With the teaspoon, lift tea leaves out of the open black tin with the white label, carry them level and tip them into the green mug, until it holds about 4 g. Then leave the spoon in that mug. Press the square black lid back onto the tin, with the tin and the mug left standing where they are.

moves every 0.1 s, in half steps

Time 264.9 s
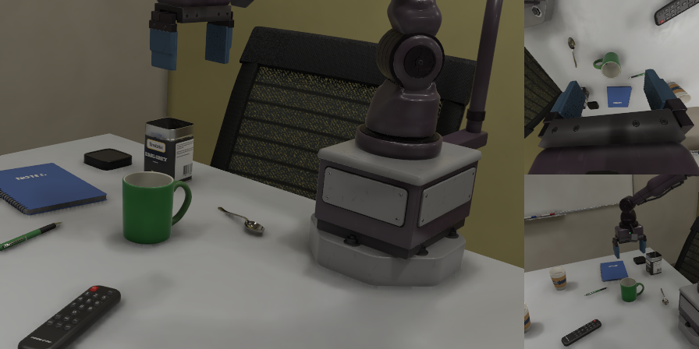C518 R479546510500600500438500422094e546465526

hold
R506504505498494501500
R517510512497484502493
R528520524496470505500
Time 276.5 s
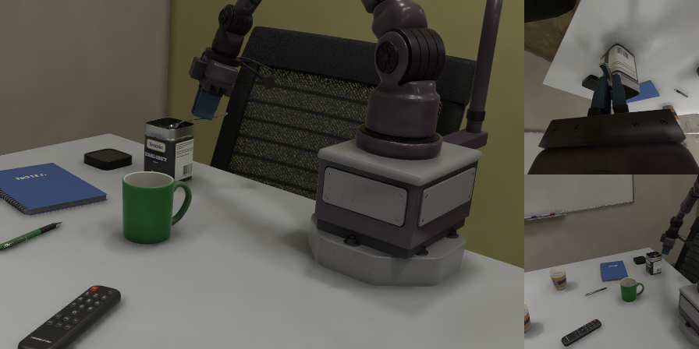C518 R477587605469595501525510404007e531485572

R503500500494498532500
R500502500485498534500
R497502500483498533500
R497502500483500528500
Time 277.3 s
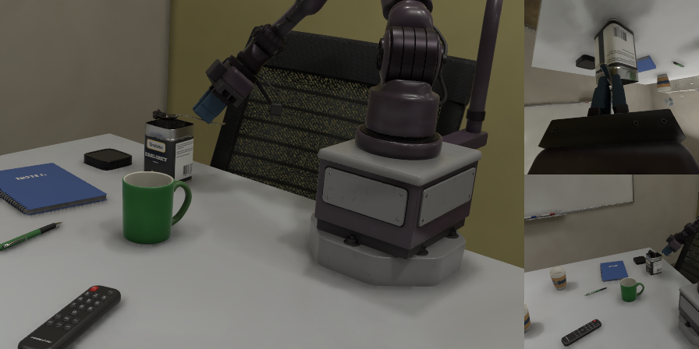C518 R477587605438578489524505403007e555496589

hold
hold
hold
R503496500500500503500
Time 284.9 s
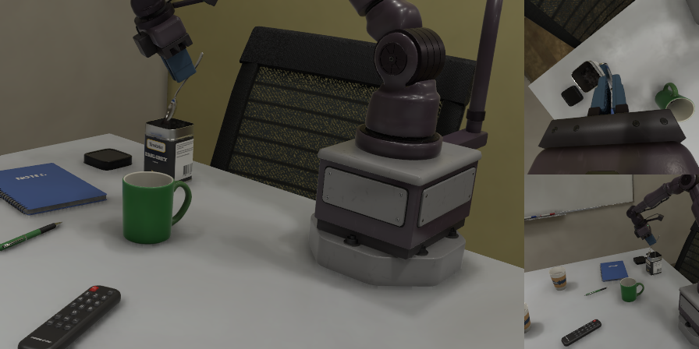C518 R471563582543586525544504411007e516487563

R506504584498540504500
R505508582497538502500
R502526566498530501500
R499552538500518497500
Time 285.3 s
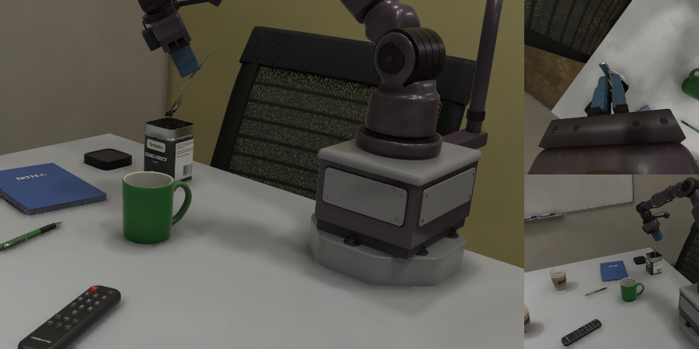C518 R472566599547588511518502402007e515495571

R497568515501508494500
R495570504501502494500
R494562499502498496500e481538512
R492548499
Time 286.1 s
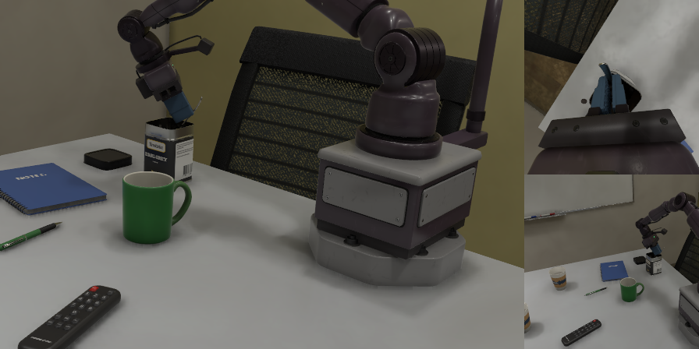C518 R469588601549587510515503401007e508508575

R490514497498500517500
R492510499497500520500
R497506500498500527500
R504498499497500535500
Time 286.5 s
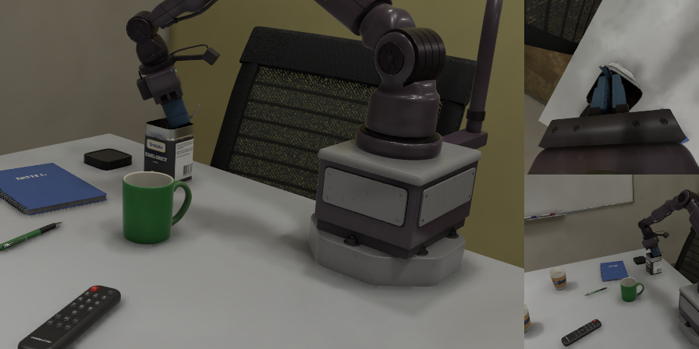C518 R468590601535593509515504401007e512505577

R510494500495500539500
R510494500495500539500
R508494501496500538500
R508494501495500536500
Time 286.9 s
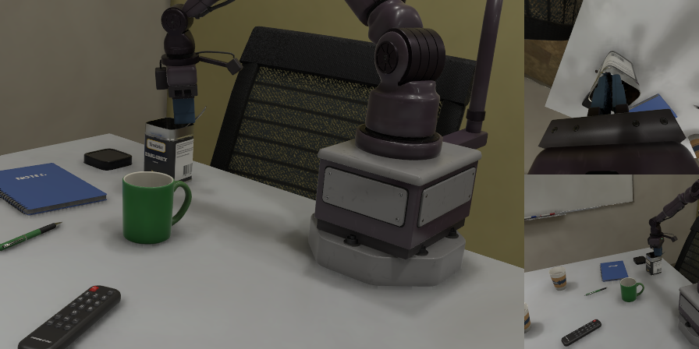C518 R470589601507600506514505401007e524496579

R508496501497500535500
R510496500497500535500
R513496500495502534500
R514496502493502533500
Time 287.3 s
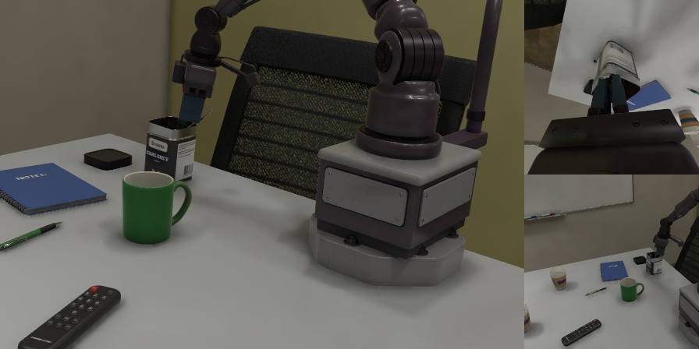C518 R472588601480598503512506401007e536491581

R518496504489502531500
R522494503485504527500
R522494503489504526500
R517494502499500528500
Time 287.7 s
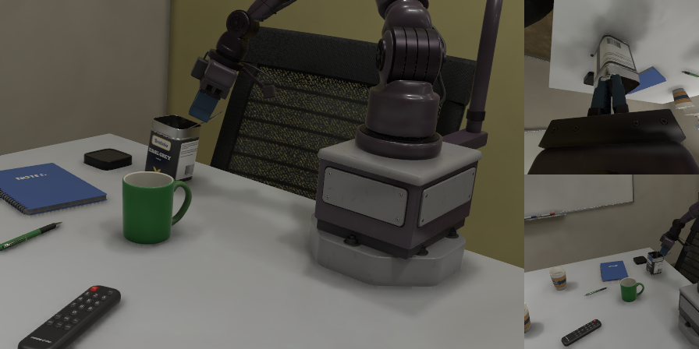C518 R476587601459591496508500400007e550493586

R513494500510498530500
R510494500520498530500
R507496500519498525500
R503500500509498518500
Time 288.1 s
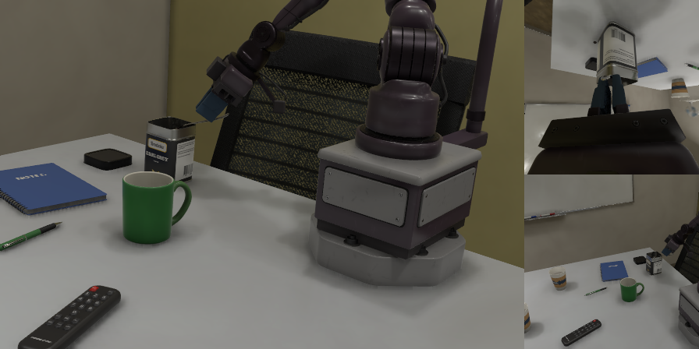C518 R478585601441580505509513401007e558492586

R501502502501498514500
R501502504500500513500
R502502503500500513500
R500500500497498515500e524520512
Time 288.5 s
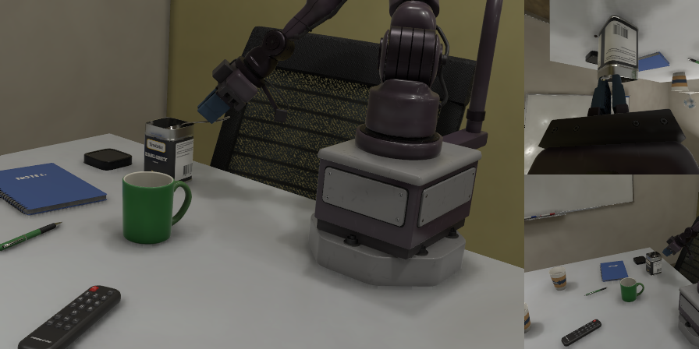C518 R479586602433574505508514401007e563496589

R499500498491498522500e514516509
R498502497486498528500e510516510
R498504491483496531500e507520512
R500504493485496527500e500516510
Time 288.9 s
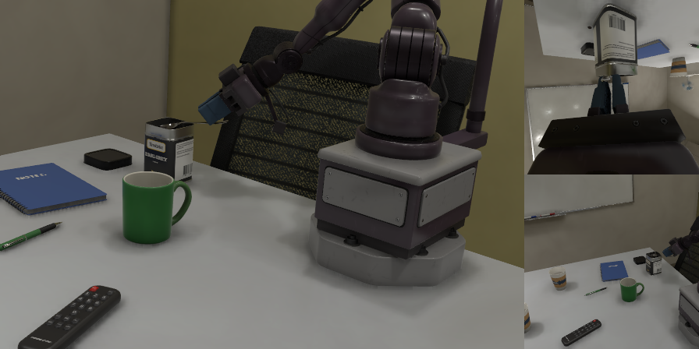C518 R478586602421562500507509401007e566500591

R499502498493498518500e496510508
Re498506504
R498500501500500503500
hold
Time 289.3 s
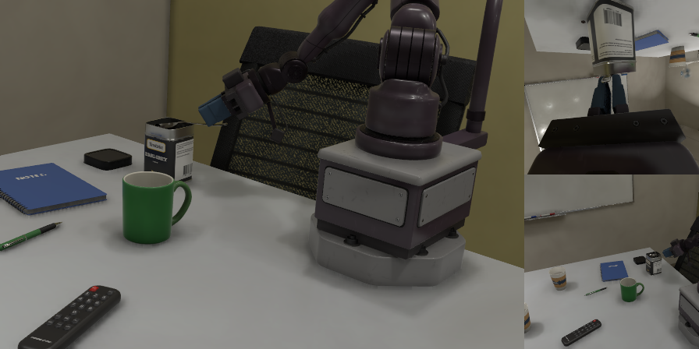C518 R478586602416555497507506400007e565502592

hold
hold
hold
hold
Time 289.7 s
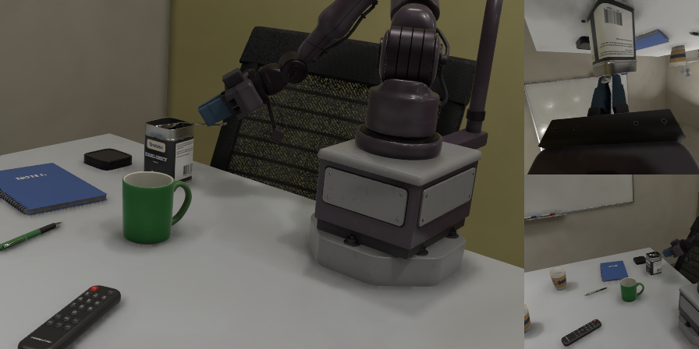C518 R478586602416555497507506400007e565502592

hold
hold
hold
hold
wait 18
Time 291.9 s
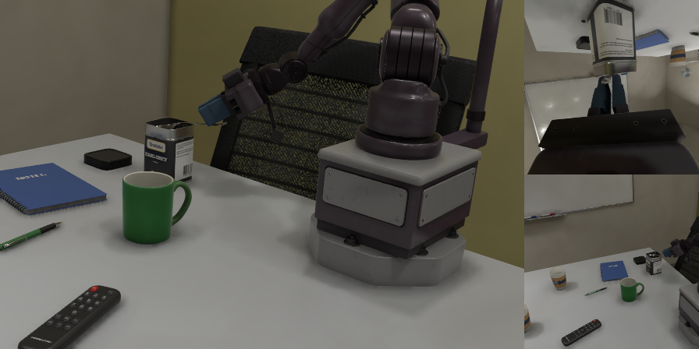C518 R478586602416555497507506400007e565502592

hold
hold
hold
hold
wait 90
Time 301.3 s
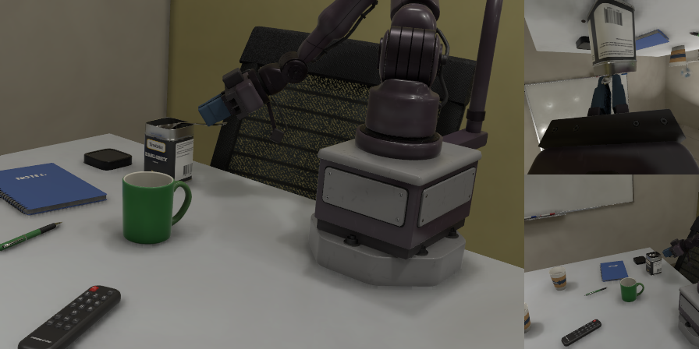C518 R478586602416554497507506400007e565502592

hold
hold
hold
hold
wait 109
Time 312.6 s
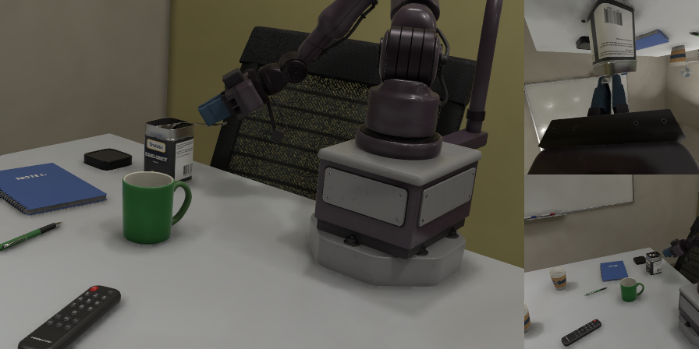C518 R478586602416554497507506400007e565502592

hold
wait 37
R497500500507504492500e479480489
R496500498512506483500e452458476
R494502499517508477500e427442460
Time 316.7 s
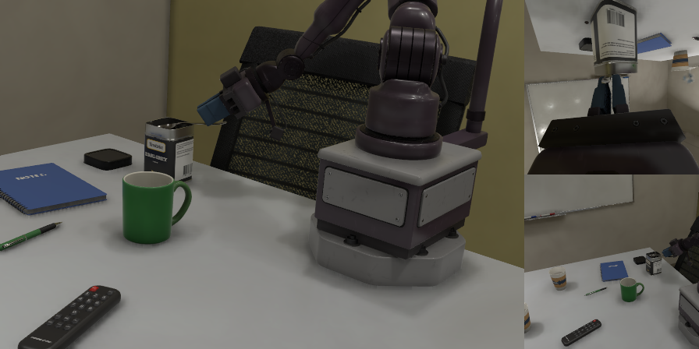C518 R478586602420559502505510401007e561497590

R493502500522510473500
R491500502520510470500
R491500502513506468500
R488502501502500466500
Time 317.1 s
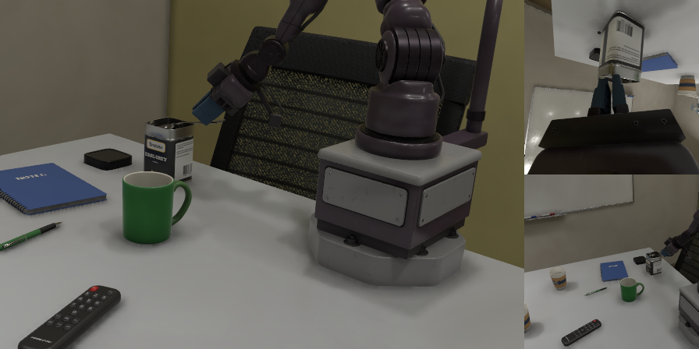C518 R476587602435574515503523403007e544486579

R490504500492498466500
R492504503486496465500
R492504503486496465500e521540541
R492504503486496465500
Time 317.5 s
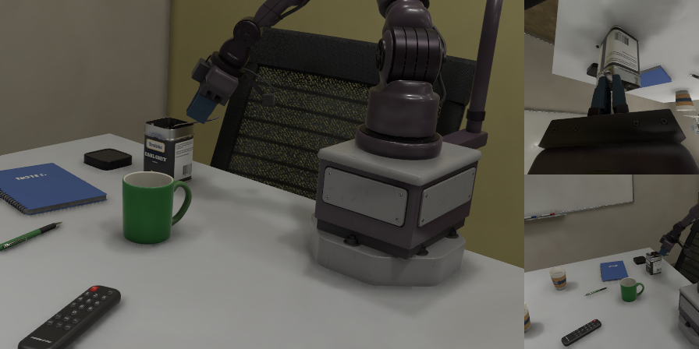C518 R474587602456590507511513401007e549492586

R493504500486494465500
R494504499489494468500
R496504498492496476523
R499502498495498486500
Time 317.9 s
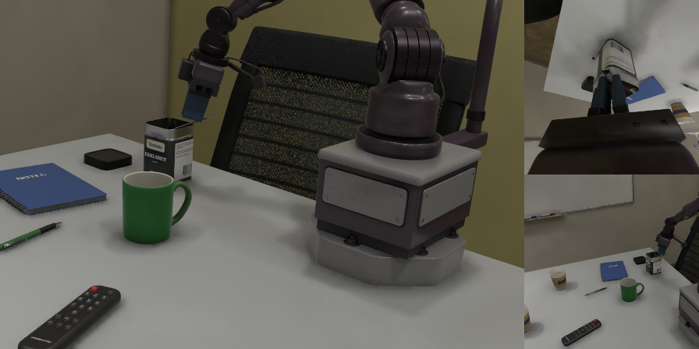C518 R473588602477597497516501401007e544497589

hold
hold
hold
R504500502502500493500
